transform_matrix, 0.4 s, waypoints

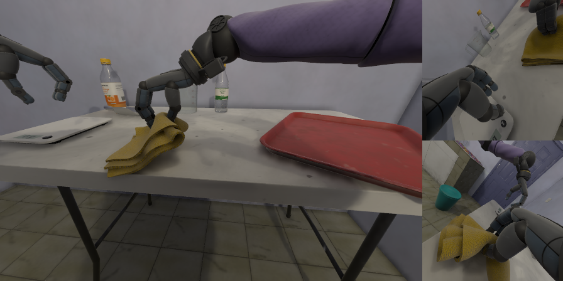R 555 156 74, -3 26 -96, -12 96 27, 10, tips 16 18 106, 26 43 106, 7 43 106. L 558 402 122, 0 0 -100, -92 39 0, 30, tips 17 -17 105, 26 -63 106, 7 -63 106. Head 6 24. Camera 281 11 158, 91 9 -41, 10 -99 0
right matrix: -0.993 -0.119 -0.027 0.555 -0.122 0.957 0.265 0.156 -0.006 0.266 -0.964 0.074; gripper: 0.010; thumb: 0.016 0.018 0.106; index: 0.026 0.043 0.106; middle: 0.007 0.043 0.106
left matrix: -0.390 -0.921 0.000 0.558 -0.921 0.390 0.004 0.402 -0.004 0.001 -1.000 0.122; gripper: 0.030; thumb: 0.017 -0.017 0.105; index: 0.026 -0.063 0.106; middle: 0.007 -0.063 0.106
head: 0.103 0.418

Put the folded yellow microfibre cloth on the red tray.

right matrix: -0.990 -0.135 -0.033 0.560 -0.139 0.955 0.263 0.144 -0.004 0.265 -0.964 0.075; gripper: 0.000; thumb: 0.020 0.054 0.092; index: 0.026 0.020 0.093; middle: 0.007 0.028 0.100
left matrix: -0.390 -0.921 0.001 0.558 -0.921 0.390 0.004 0.401 -0.004 0.001 -1.000 0.122
